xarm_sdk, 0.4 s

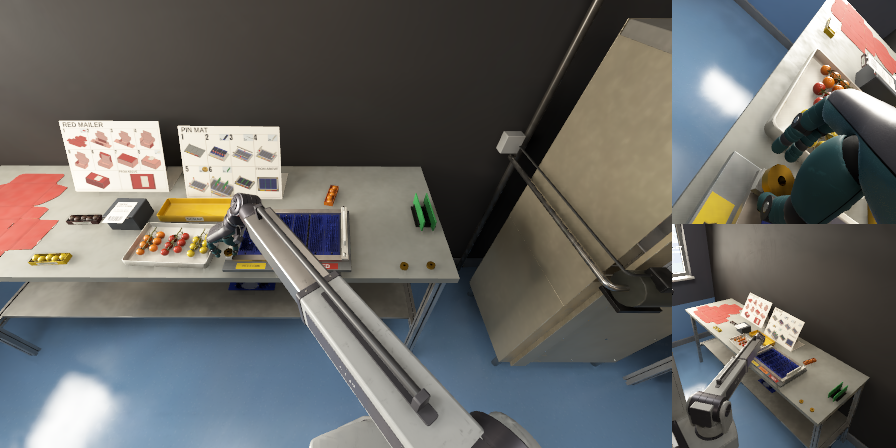R 629 561 72, 0 0 -100, -2 100 0, 37, tips 13 19 123, 23 71 123, 6 72 123, -8 31 78, -17 28 71. Base. Head 1 46. Camera 35 174 832, 70 2 -72, 3 -100 0
arm.set_servo_cartesian([629.4, 560.8, 71.8, 179.7, -0.2, -178.7])
arm.set_gripper_position(341)
arm.move_thumb(13.3, 19.1, 122.7)
arm.move_index(23.4, 71.1, 123.1)
arm.move_middle(6.5, 71.8, 122.6)
arm.move_ring(-8.4, 31.4, 78.4)
arm.move_little(-16.9, 27.8, 71.0)
base.move(0.0, 0.0, 0.0)
head.move(1.4, 45.8)

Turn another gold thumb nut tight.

arm.set_servo_cartesian([624.9, 591.7, 71.3, 179.9, -0.1, -178.7])
arm.set_gripper_position(301)
arm.move_thumb(14.5, 23.7, 122.1)
arm.move_index(23.3, 71.0, 123.1)
arm.move_middle(6.0, 71.6, 122.6)
arm.move_ring(-8.7, 31.4, 76.9)
arm.move_little(-16.1, 28.1, 71.6)
base.move(-0.1, -0.1, 0.0)
head.move(1.5, 45.8)
